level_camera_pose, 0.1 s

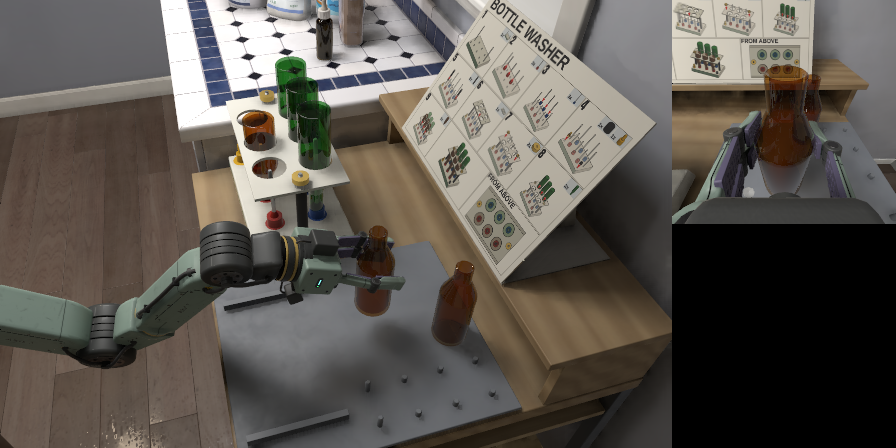R 78 632 551, 90 36 24, 25 0 -97, 56. Base. Camera 1582, 0 70 71, 100 -1 0
R520658388590536524525500403056 B500500500

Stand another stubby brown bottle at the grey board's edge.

R509656379588536531533500406046
